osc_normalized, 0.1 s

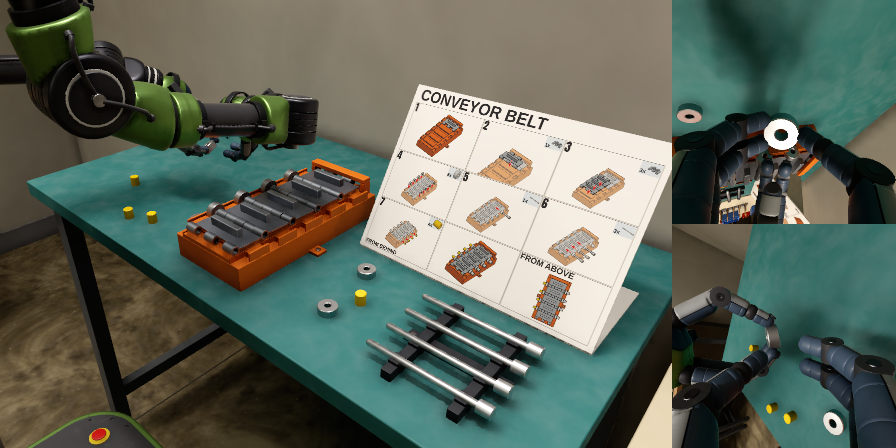R 471 -55 974, 15 76 -64, 38 -64 -67, 27, tips 0 -23 145, 12 22 146, -12 21 146. L 473 5 954, 35 -43 -83, 94 16 31, 23, tips 0 20 144, 12 -21 146, -12 -20 146. Base. Camera -155 -908 1379, 65 58 -50, 66 -75 0

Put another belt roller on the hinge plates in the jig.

[0.007, 0.033, -0.017, 0.008, -0.003, 0.001, 0.56, 0.000, 0.000, 0.000, 0.000, 0.000, 0.000, 0.000, 0.000, 0.000, 0.011, -0.006, 0.008, -0.009, -0.008, 0.004, 0.87, 0.000, 0.000, 0.000, 0.000, 0.000, 0.000, 0.000, 0.000, 0.000, 0.000, 0.000, 0.000]
